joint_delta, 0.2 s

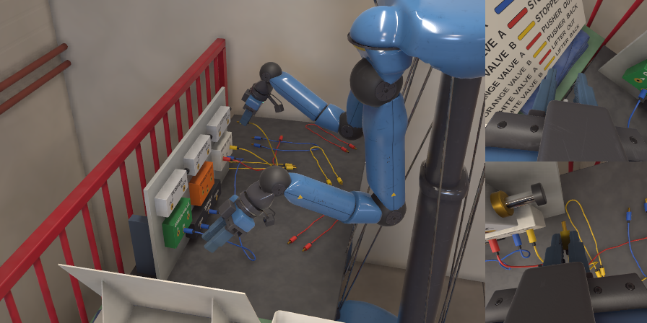R joints 12 7 113 1 -93 -8, 547 -315 232, 45 -9 -89, -8 -100 6, 12. L joints 27 -16 136 -1 -72 1, 429 399 273, 65 35 -67, 47 -88 0, 28. Torso joints 772. Base. Camera 32 1381 1157, 25 -81 -53, -96 -28 -3

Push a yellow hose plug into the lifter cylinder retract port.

R458475604491437520488 B500500500
